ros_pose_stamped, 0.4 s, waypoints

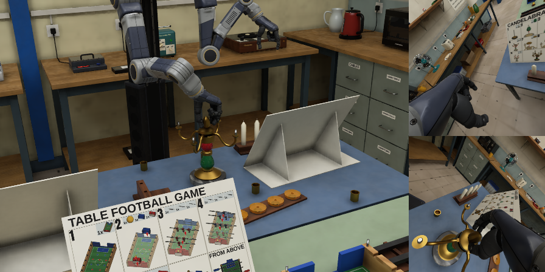R 514 -218 229, 0 0 -100, 13 99 0, 32, tips 15 23 125, 24 70 125, 6 70 125, -10 41 66, -21 39 59. L 304 399 367, 1 0 -100, -88 -47 0, 43, tips 15 -7 124, 15 -87 126, 6 -44 74, -10 -40 66, -21 -39 60. Base. Camera 1584 -1277 811, -66 64 -39, 71 71 -3
right_pose: {position: {x: 0.5137, y: -0.2176, z: 0.2287}, orientation: {x: 0.064, y: 0.998, z: -0.002, w: 0.001}}
right_gripper: {position: 0.0321}
right_thumb: {thumb_x: 0.0149, thumb_y: 0.0230, thumb_z: 0.1249}
right_index: {index_x: 0.0238, index_y: 0.0699, index_z: 0.1250}
right_middle: {middle_x: 0.0063, middle_y: 0.0702, middle_z: 0.1252}
right_ring: {ring_x: -0.0103, ring_y: 0.0407, ring_z: 0.0663}
right_little: {little_x: -0.0212, little_y: 0.0390, little_z: 0.0594}
left_pose: {position: {x: 0.3044, y: 0.3994, z: 0.3670}, orientation: {x: -0.857, y: 0.515, z: -0.002, w: 0.001}}
left_gripper: {position: 0.0429}
left_thumb: {thumb_x: 0.0149, thumb_y: -0.0072, thumb_z: 0.1242}
left_index: {index_x: 0.0149, index_y: -0.0866, index_z: 0.1258}
left_middle: {middle_x: 0.0062, middle_y: -0.0436, middle_z: 0.0742}
left_ring: {ring_x: -0.0098, ring_y: -0.0403, ring_z: 0.0663}
left_little: {little_x: -0.0211, little_y: -0.0388, little_z: 0.0595}
base: {forward: 0.0000, left: 0.0000, turn_left: 0.000}

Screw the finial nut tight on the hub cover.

right_pose: {position: {x: 0.5126, y: -0.2186, z: 0.2296}, orientation: {x: -0.097, y: 0.995, z: -0.001, w: 0.001}}
right_gripper: {position: 0.0313}
right_thumb: {thumb_x: 0.0148, thumb_y: 0.0238, thumb_z: 0.1248}
right_index: {index_x: 0.0238, index_y: 0.0700, index_z: 0.1249}
right_middle: {middle_x: 0.0063, middle_y: 0.0703, middle_z: 0.1251}
right_ring: {ring_x: -0.0103, ring_y: 0.0407, ring_z: 0.0664}
right_little: {little_x: -0.0208, little_y: 0.0390, little_z: 0.0595}
left_pose: {position: {x: 0.3042, y: 0.3999, z: 0.3669}, orientation: {x: -0.858, y: 0.514, z: -0.003, w: 0.001}}
left_thumb: {thumb_x: 0.0149, thumb_y: -0.0069, thumb_z: 0.1243}
left_index: {index_x: 0.0149, index_y: -0.0868, index_z: 0.1258}
left_middle: {middle_x: 0.0062, middle_y: -0.0436, middle_z: 0.0743}
left_ring: {ring_x: -0.0099, ring_y: -0.0403, ring_z: 0.0663}
left_little: {little_x: -0.0208, little_y: -0.0389, little_z: 0.0596}
base: {forward: -0.0001, left: 0.0001, turn_left: 0.000}
